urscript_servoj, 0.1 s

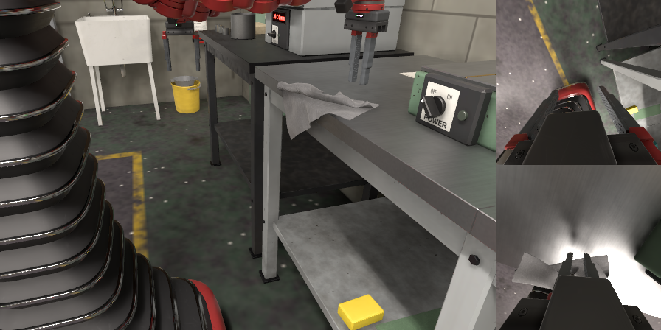R joints -51 13 34 19 60 -40 17, 577 -13 906, 2 2 -100, 30 -95 -2, 20. L joints 66 5 -33 33 -83 -40 -36, 249 469 858, 0 0 -100, 97 -26 0, 80. Torso joints 725. Camera 123 -698 1087, 25 86 -45, 96 -28 -1
servoj([-0.8826, 0.2185, 0.5944, 0.3279, 1.0397, -0.6942, 0.2984]) # right
rq_move(190) # right
servoj([1.1510, 0.0910, -0.5687, 0.5826, -1.4467, -0.6896, -0.6315]) # left
rq_move(0) # left
set_torso([0.725])

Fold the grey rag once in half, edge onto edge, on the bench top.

servoj([-0.8414, 0.2171, 0.5773, 0.3405, 1.0469, -0.6941, 0.1090]) # right
rq_move(203) # right
